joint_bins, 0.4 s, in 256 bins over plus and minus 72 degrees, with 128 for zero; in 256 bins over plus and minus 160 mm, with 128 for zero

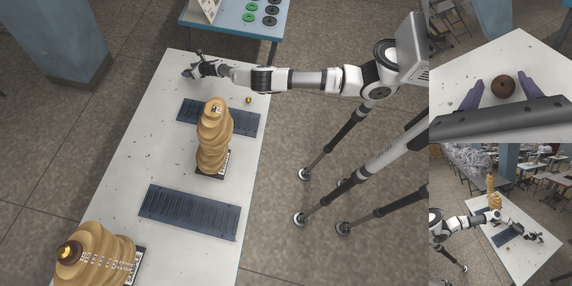R joints -6 80 125 56 -16 -24 77, 990 -259 33, 79 -29 -54, -34 -94 0, 70. Torso joints 676. Base. Camera 604 687 1057, 11 -47 -88, -97 -25 1

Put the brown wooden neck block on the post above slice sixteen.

129 124 127 123 131 130 127 162 128 128 128 128
